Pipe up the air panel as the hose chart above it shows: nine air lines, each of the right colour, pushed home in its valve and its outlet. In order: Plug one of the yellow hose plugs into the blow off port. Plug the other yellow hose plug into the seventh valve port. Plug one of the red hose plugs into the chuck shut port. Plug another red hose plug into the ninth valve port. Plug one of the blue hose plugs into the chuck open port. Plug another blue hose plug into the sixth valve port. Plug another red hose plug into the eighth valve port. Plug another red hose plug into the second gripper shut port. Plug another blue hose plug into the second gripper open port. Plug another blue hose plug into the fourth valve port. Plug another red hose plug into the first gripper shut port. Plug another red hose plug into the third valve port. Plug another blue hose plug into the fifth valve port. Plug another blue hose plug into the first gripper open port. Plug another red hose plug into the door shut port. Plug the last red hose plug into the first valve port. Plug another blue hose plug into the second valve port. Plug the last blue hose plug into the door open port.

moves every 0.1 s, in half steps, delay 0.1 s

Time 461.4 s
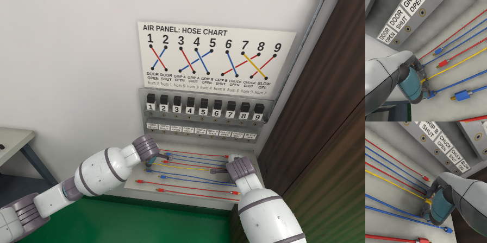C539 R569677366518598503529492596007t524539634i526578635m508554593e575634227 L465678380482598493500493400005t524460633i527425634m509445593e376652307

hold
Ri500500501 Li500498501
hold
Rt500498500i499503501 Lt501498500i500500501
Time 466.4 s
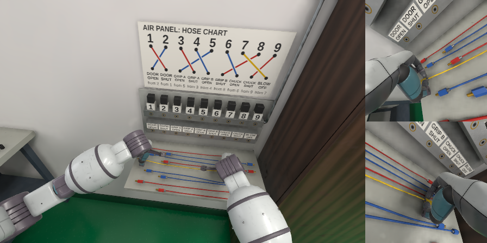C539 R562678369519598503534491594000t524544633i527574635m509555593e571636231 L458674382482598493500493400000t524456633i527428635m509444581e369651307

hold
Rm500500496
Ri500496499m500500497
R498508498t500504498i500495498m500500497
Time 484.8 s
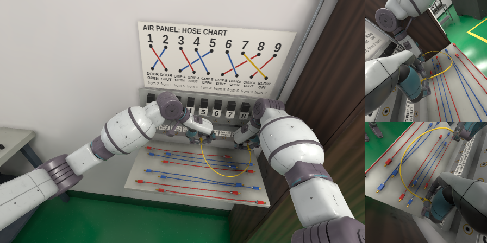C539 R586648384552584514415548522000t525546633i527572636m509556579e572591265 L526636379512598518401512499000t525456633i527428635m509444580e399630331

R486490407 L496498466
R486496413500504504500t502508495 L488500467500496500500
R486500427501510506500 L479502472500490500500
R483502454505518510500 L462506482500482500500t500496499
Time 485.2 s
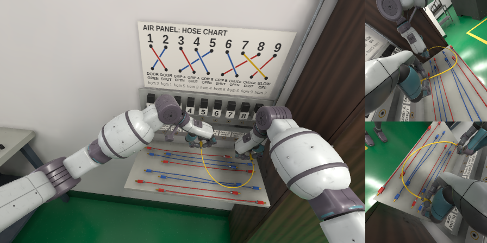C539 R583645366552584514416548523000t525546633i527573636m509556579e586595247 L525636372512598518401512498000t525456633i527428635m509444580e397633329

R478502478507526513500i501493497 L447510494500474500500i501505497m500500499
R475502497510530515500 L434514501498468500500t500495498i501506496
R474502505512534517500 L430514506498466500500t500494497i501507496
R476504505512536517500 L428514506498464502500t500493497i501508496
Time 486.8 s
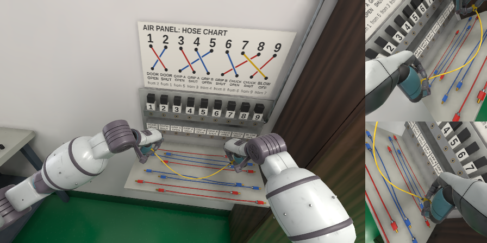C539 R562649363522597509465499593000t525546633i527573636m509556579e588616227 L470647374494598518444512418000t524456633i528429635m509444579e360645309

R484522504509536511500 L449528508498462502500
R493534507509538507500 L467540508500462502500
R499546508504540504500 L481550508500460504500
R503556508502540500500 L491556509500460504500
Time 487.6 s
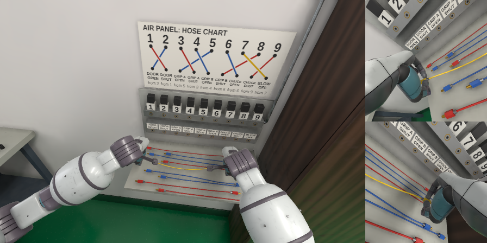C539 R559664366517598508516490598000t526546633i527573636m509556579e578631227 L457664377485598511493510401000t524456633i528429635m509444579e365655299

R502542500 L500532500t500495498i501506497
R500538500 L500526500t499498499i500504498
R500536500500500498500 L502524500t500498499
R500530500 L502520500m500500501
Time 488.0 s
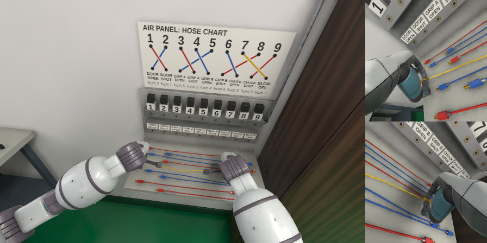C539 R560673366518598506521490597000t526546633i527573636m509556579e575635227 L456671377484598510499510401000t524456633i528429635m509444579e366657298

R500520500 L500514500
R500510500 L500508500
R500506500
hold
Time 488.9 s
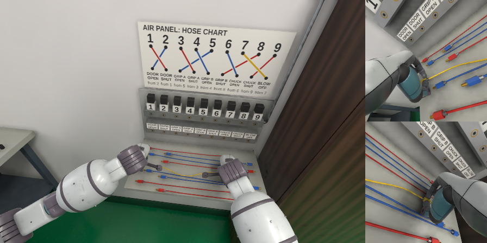C539 R560677366519598506521489597000t526546632i527573636m509556579e574636226 L457674377484598510498510401000t524456633i527429635m509444580e366657296

L502498502
hold
hold
hold
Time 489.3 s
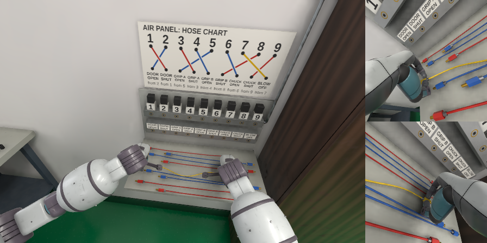C539 R560677366519598506521489597000t526546632i527573636m509556579e574636226 L457674377484598510498510401000t524456633i527429635m509444580e366657296

R500500500
hold
hold
hold
R500500500
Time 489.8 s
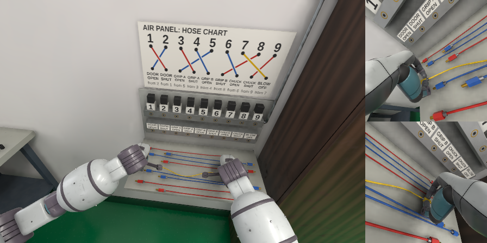C539 R560677366519598506521490597000t526546632i527573636m509556579e574636226 L457674377484598510498510401000t524456633i527429635m509444580e366657296

hold
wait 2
Rt502508496i501494498
R500502500t501504498i501497499
R500504500t500499500i500501500
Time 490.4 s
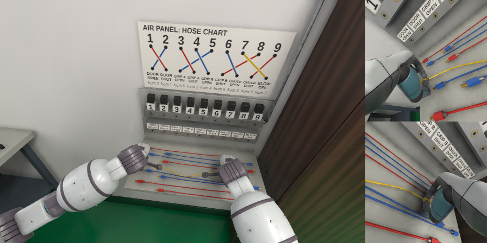C539 R560677366519598506521490597000t527546632i527573636m509556579e574636226 L457674377484598511498510401000t524456633i527429635m509444580e366657296

hold
Rt500499500
Rt500499500i500501500
Rt500497500i499502500
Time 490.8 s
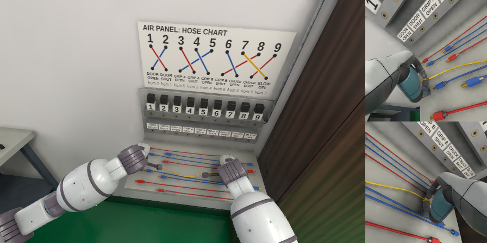C539 R560677366519598506521490597000t526545632i527574636m509556579e574636226 L457674377484598511498510401000t524456633i527429635m509444580e366657296

Rt500493501i499506500m500499502
Rt499489500i499508499m500499507
Rt498492501i499505500
Rt498496500i500502500m500500507
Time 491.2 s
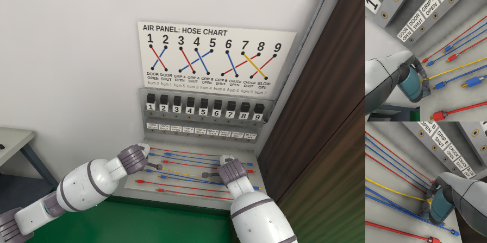C539 R560677366519598506521490597008t526539633i526580636m509555581e574636226 L457674377484598511498510401000t524456633i527429635m509444580e366657296

Rm500500507
Rt499500500m500499506
Rm500499505
hold
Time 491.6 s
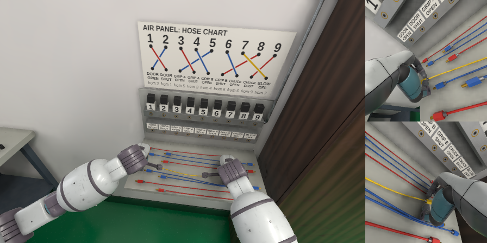C539 R560677366519598506521490597013t524535633i526582636m509555590e574636226 L457674377484598511498510401000t524456633i527429635m509444580e366657296

R500496498
R501490492
R502480484
R501472476
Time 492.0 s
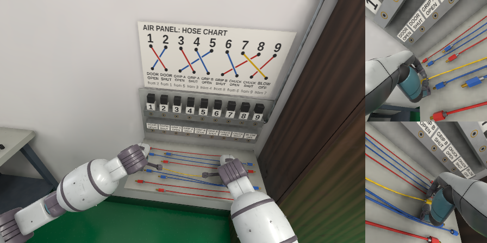C539 R560676366519598506521490597013t524535633i526582636m509554593e574636226 L457674377484598510498510401000t524456633i527429635m509444580e366657296

R501470476
R502476482
R501488490
hold
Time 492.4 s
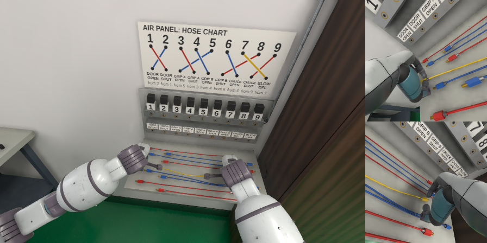C539 R560671361519598507521489597013t524535633i526582636m509554593e577635222 L457674377484598511498510401000t524456633i527429635m509444580e366657296

R500500500
hold
Ri500499500
R498502504500494500500t500504500i500495500
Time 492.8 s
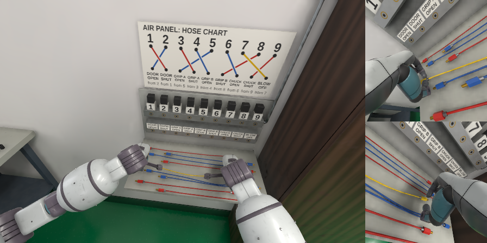C539 R560670361519598506521490597013t524535633i526582636m509554593e577635222 L457674377484598510498510401000t524456633i527429635m509444580e366657296

R497508512498486500500
R498514522496478500500t500504500
R497520528494470501500t500498500
R499524524496472500500t500500499i500497498m500500499
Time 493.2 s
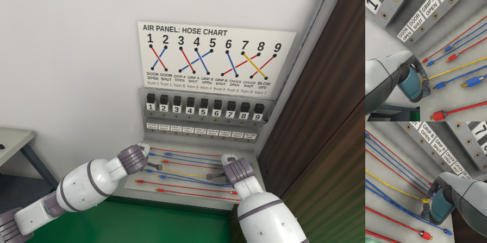C539 R560672364518598506510492599006t524539633i526577636m509554593e577634224 L457674377484598511498510401000t524456633i527429635m509444580e366657296

R500524516498482500500t500499500i500499500m500501500
R499524506500492502500t500499500
R498518502t500502499i500498499m500500499
R502512500t500502500i500501500m500500501
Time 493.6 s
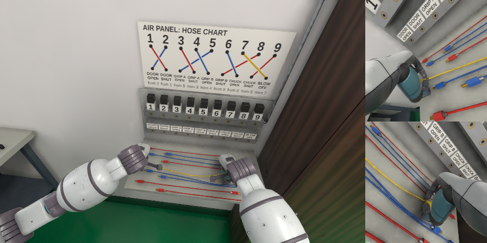C539 R559677367517598507499493600008t524538633i526576635m509555593e577632226 L457674377484598510498510401000t524456633i527429635m509444580e366657296

Ri500501500
Rt500501501m500500501
hold
R500502500t500500501
Rt500503501i500497501
R500504500t500504501i500496501
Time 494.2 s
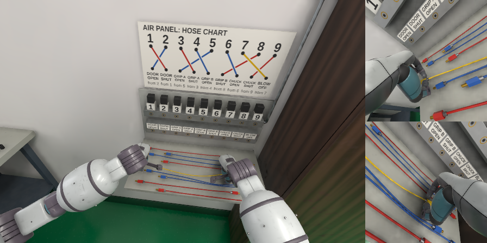C539 R560678367517598507499493600005t524540633i527576635m509554593e577633226 L457674377484598511498510401000t524456633i527429635m509444580e366657296

Rt500504500i500495500
Rt501500500i501495500
Rt500501499i500498499m500500499
Rt501502498i501497498m500500497
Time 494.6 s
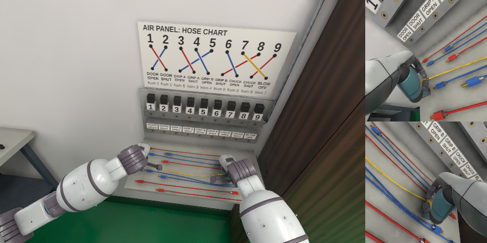C539 R560678367517598508499493600001t524542633i527572636m509554593e577633226 L457674377484598510498510401000t524456633i527429635m509444580e366657296

Rt500504498m500499496
Rm500499496
Rm500500496
R500502500
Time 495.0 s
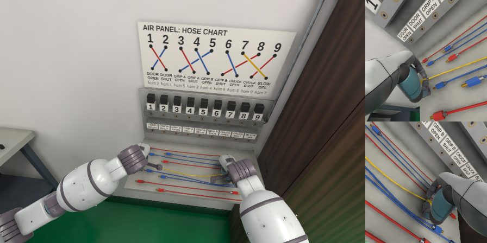C539 R560678367517598507499493600000t524543632i527573635m509554589e577633226 L457674377484598511498510401000t524456633i527429635m509444580e366657296

R500496500
R500490500
R500480500
R500474500t501503499i500497499m500500499
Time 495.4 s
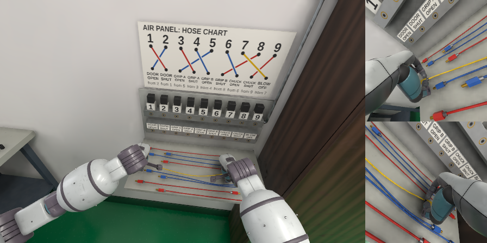C539 R560677367517598507499493600000t524544632i527572635m509554587e577632226 L457674377484598511498510401000t524456633i527429635m509444580e366657296

R500478500i500496499m500500497e510486503
R500490500i500497499m500500496
Rm500500496
Rm500500497
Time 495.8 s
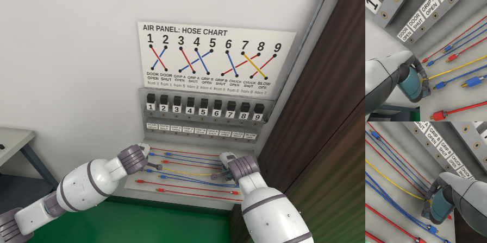C539 R560673367517598507499493600000t524544632i527572635m509554583e579630226 L457674377484598511498510401000t524456633i527429635m509444580e366658296

R500498500m500501497
R500490500 L498492500
R498478500 L498480500
R498460498500496500500 L500460498500504500500
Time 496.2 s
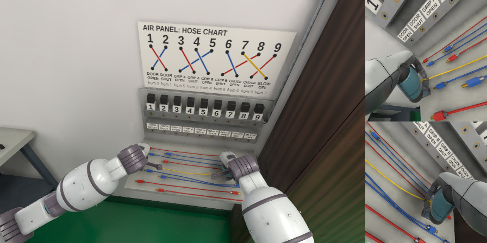C539 R560672367517598507499493600000t524544632i527572635m509555580e579630226 L457673377484598511498510401000t524456633i527429635m509444580e366657297

R498448496500490500500 L502446496500510500500
R498440496500482500500 L504438496500518502500
R495440494500472502500 L503442494500526502500
R495444492498466502500i501496498 L503446492500534500500e464470522
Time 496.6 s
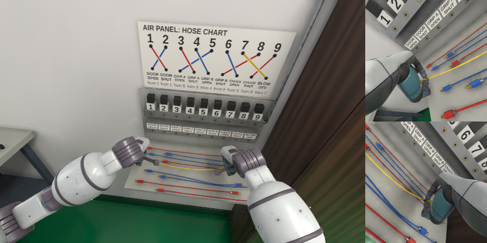C539 R559661366517598509489492599000t524544632i527572635m509555580e582626227 L457662376484598513489511401000t524456633i527429635m509444580e365655300

R495448492498462500500t501504499m500500499 L505448491500538500500t500496498i501505497e460466520
R500456496498462498500t501505499i501495498 L515452492498538498500t500495498m500500499e472470521
R508464499496464496500t501506498i501494497 L531460493498538498500t500494498i501506496e488476521
R516480500491466493500t500507497i501493497 L553472492498538498500i502507496
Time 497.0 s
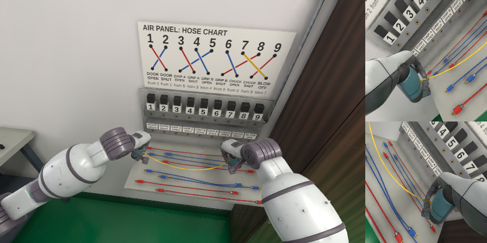C539 R558650365515598513464494593000t525544633i527572635m509555579e587618227 L460651375488598516464511407000t524456633i527429635m509444579e359649304

R523486506491468489500 L572476494500540498500t500493497i502508495
R527494507490470485500 L582482493500540498500
R527496507488470485500t501508497i502492496 L584484493500538498500t500492497
R527494505488470483500 L586484493500538498500
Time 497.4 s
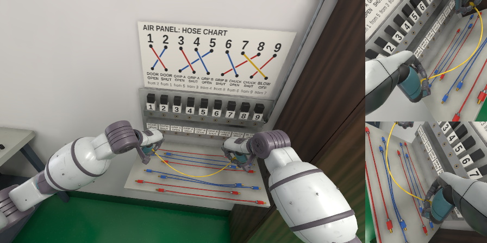C539 R563648366522597510444504583000t524544633i527571635m509555579e588612231 L474647373492598519440511421000t524456633i528429635m509444579e363646310

R527494505490470483500 L586482493500540498500
R527496505490470483500 L588484492500540498500
R527496505488470483500 L586484493500540498500
R527496505488472483500 L588484492500538498500
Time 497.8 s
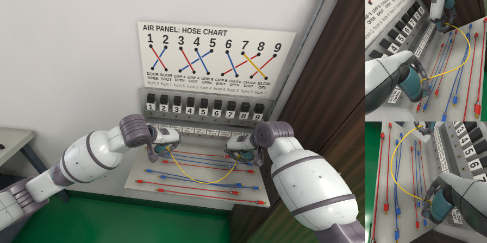C539 R569647367531595509428517568000t525545633i528572636m509555579e588606237 L492643372498598521421511440000t524455633i528428635m509444579e372643316

R527496505488472483500 L586484495500538496500
R529496505490470483500m500501499 L588484492500540496500
R527494505490470483500t500505498i500494497 L586486493500540498500
R527496505488470483500t500506497i500493496 L586484493500538498500
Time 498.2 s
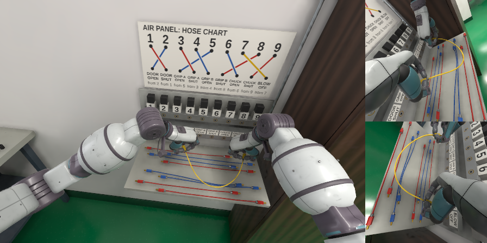C539 R575646368540591510419531549000t525545633i528572636m509556579e587601243 L510640370504598521407511464000t524455633i528428635m509444579e384640322

R529496505488470483500t501507497i501492496 L586484495500538498500
R527496511490472483500 L582484499500536498500
R524496519492476485500 L577486506500534498500
R520498538493482489500e473470549 L562490519500524498500
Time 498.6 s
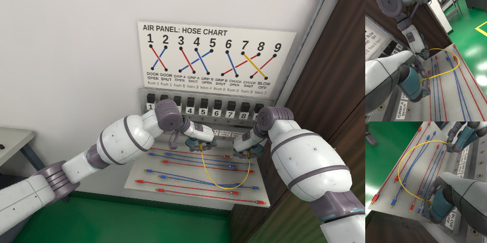C539 R581645370548587512415543529000t525545633i527571636m509556578e585596249 L527636369509598519401512490000t524455633i528428635m509444579e397635328

R519500560495490492500 L548494535500514498500
R518508572498496496500 L531498541500508498500
R518518570498500498500 L518500536
R522528558498502498500 L507500525
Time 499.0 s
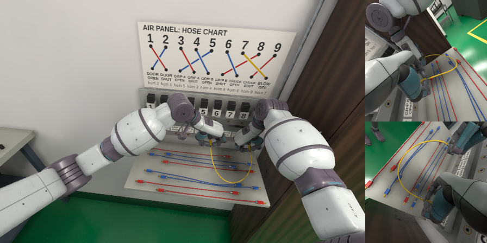C539 R585646382550585513415547522000t525545633i527571636m509556578e576590261 L536636376512598518401512500000t524455633i528428635m509444579e407630331

R527532543498502498500
R525532527 L502500500t500496498i500506497
R518522518500502498500 Lt500497499i500504498
R511512509
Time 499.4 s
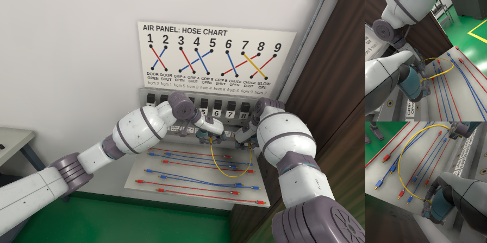C539 R590653390551586511415548521000t525545633i527571636m509556578e563587274 L537636378512598518401512500000t524455633i527428635m509444579e409629332

Lm500500501
R500502500t500505498i500494497
Rt500503499i500496498
Rm500499501
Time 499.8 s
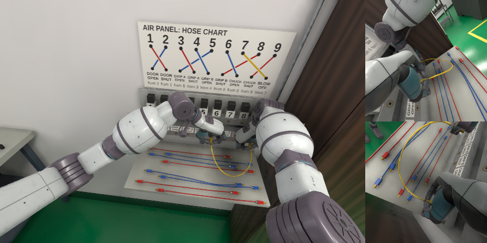C539 R591654390551585510415548522000t524545633i527571636m509556578e561587276 L537635378512598518401512500000t524456634i527428635m509444579e409629332

hold
R498500502
R496496504502498500500
R493494507
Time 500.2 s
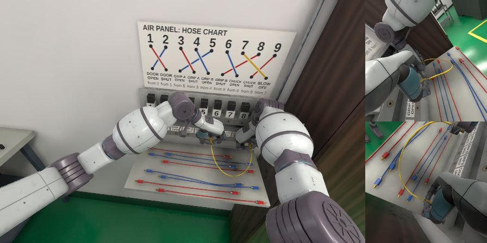C539 R591653391551585510415548522000t524544633i527571636m509555579e561587276 L537636378512598518401512500000t524456634i527428635m509444580e409629332

R497496506
R499498508
hold
Rm500500501
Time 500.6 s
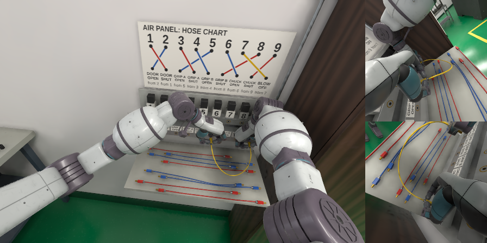C539 R590653392551585511415548522000t525544634i527571636m509555579e560586277 L537635378512598518401512500000t524456634i527428635m509444580e409629332

R500498500t500504498i501495497
R500494500t500505498i501494497m500501500
R500494500t500506497i501493496
R498494502t500507497
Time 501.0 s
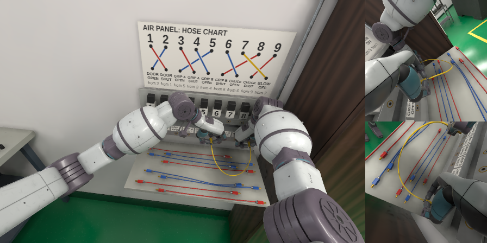C539 R590652392551585512415548522000t525544633i527571636m509556580e560586277 L537635378512598518401512500000t524456634i527428635m509444580e409629332

R500500502t501508496i502492495m500500499
R500504502t500507497i501493496
R502508502i502492496
R502510502t500506497i501493497
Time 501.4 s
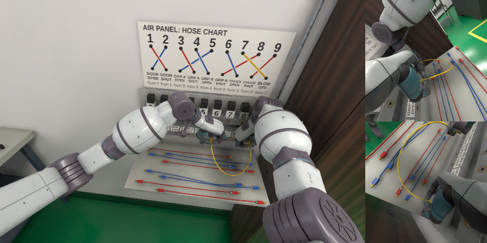C539 R590652392551585512415548522000t525544633i527571635m509556579e559586278 L537635378512598518401513500000t524456634i527428635m509444580e409629332

R502510500t500504498i501496498
R502508500t500503498
R500500502m500500501
R498494502
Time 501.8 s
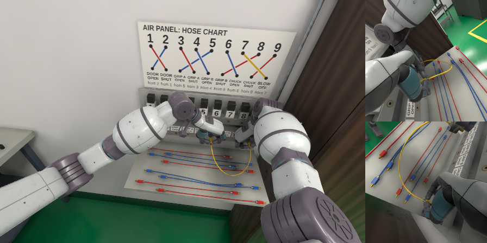C539 R591654392551585511415548522000t525544633i527571635m509556579e559586278 L537636378512598518401512500000t524456634i527428635m509444580e409629332

R498492502
R500494502
hold
Rt500504499
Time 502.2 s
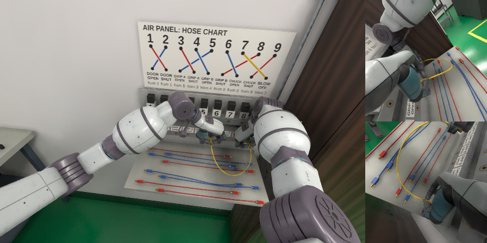C539 R590653393551585511415548522000t525544633i527571636m509556579e558585279 L537636378512598518401512500000t524456634i527428635m509444580e409629332

Rt500505498i501495497
Rt500506498i501494497
R498500502502500502500t500509496i501491495
R498498504504498502500t501514493i502486492
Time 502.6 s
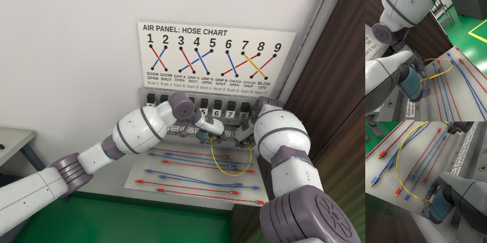C539 R590652393551585512415548522000t525544633i527571636m509556579e558585279 L537635378512598518401513500000t524456634i527428635m509444580e409629332

R499496508508496499500t502516492i503483490
R497492508514492498500t502517492
R493488511518490498500m500500499
R493490509522488498500t501517491
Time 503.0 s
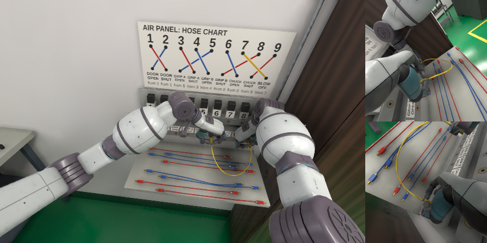C539 R590652394551584520415547522000t525545634i531570636m509556579e562588275 L537635378512598518401513500000t524456634i527428635m509444580e409629332

R491494509520488500500e540518459
R493494509514492500500
hold
hold
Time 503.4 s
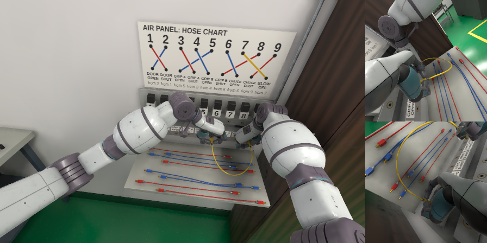C539 R591651395551580531414546522000t526545634i532570636m509556578e570592267 L537635378512598518401512500000t524456634i527428635m509444580e409629332

hold
hold
hold
hold
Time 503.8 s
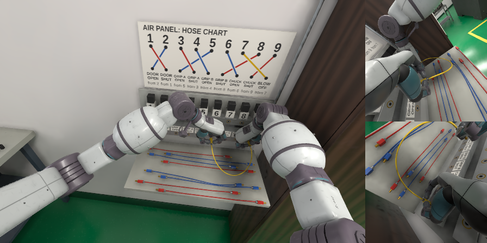C539 R590651395550580532414546522000t526545634i532570636m509556578e570592267 L537635378512598518401512500000t524456634i527428635m509444580e409629332

hold
R492500505
R494506503502498500500
R494504505504496500500
R493502509506496499500t502518490
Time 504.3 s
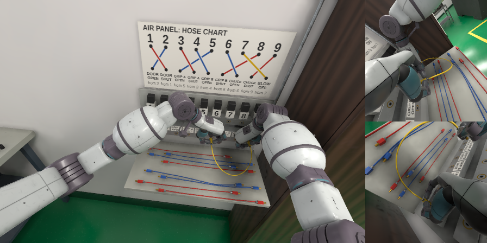C539 R590651395550580533414546522000t526544634i532570636m509556578e571592266 L537635378512598518401512500000t524456634i527428635m509444580e409629332

R491494509508496499500
R489490511508494499500
R489488511
R489490511
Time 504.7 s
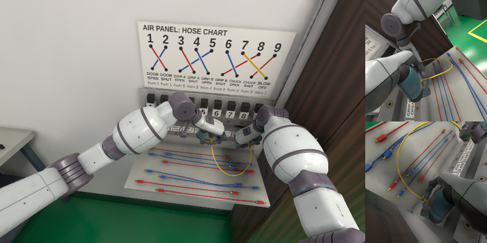C539 R590651395550578538413545521000t527544634i532570636m509556578e573594264 L537636378512598518401512500000t524456634i527428635m509444580e409629332

hold
R491492509
hold
hold
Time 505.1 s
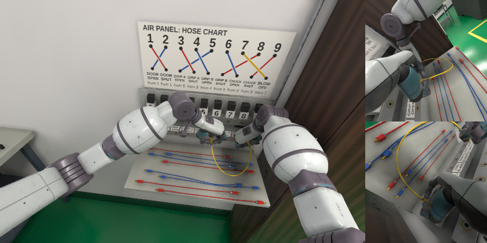C539 R590651396550578538413545521000t528544635i532570636m509556578e573594264 L537635378512598518401512500000t524456634i527428635m509444580e409629332

hold
hold
R493498507
R494502505
R495502507
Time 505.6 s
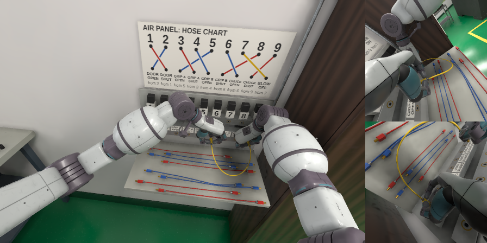C539 R590651396550578538413545521000t528544635i532570636m509556578e573594264 L537635378512598518401512500000t524456634i527428635m509444580e409629332

R495502509
R495496511
R493492511
R493490513
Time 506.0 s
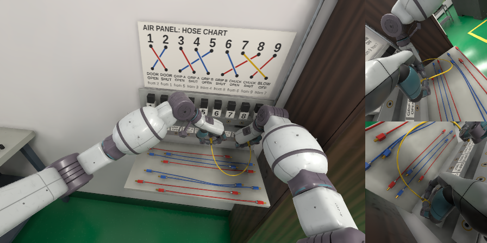C539 R590651396550578539413545521000t528544635i532570636m509556578e572594264 L537635378512598518401512500000t524456634i527428635m509444580e409629332

R491490513
hold
hold
hold
